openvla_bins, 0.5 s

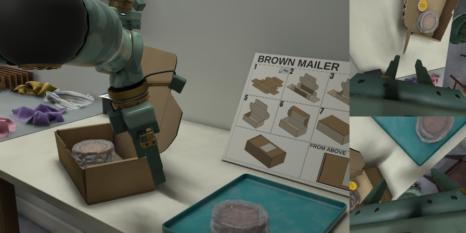R -46 84 752, 22 91 35, 31 28 -91, 110. L -161 -171 1138, -11 98 17, -87 -2 -49, 39. Base. Camera 1196, 0 -96 -28

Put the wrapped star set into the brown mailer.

208 150 99 127 153 145 255 128 128 128 128 128 128 91 128 128 128
